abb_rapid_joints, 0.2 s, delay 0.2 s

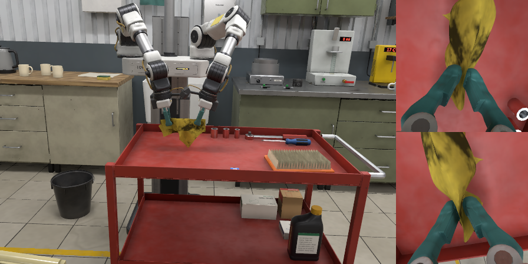R joints -10 68 22 69 -12 41 -63, 527 64 926, -1 21 -98, 100 0 -1, 3. L joints 36 69 42 84 -30 44 -83, 525 173 932, -1 -33 -95, -100 1 1, 2. Torso joints 782. Camera 1720 195 1252, -96 -2 -29, -3 100 3
T_ROB_R: MoveAbsJ [-10.0,67.7,21.6,69.5,-12.2,41.4,-63.2], vmax, fine, tool0;
T_ROB_R: g_MoveTo 3.3;
T_ROB_L: MoveAbsJ [36.4,68.8,42.1,84.2,-30.3,44.0,-82.7], vmax, fine, tool0;
T_ROB_L: g_MoveTo 2.4;
Set_torso [782.3];

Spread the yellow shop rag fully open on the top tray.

T_ROB_R: MoveAbsJ [-6.8,72.5,22.9,76.7,-12.6,29.0,-66.9], vmax, fine, tool0;
T_ROB_R: g_MoveTo 1.3;
T_ROB_L: MoveAbsJ [35.9,72.4,37.7,89.1,-32.9,34.5,-81.6], vmax, fine, tool0;
T_ROB_L: g_MoveTo 0.4;
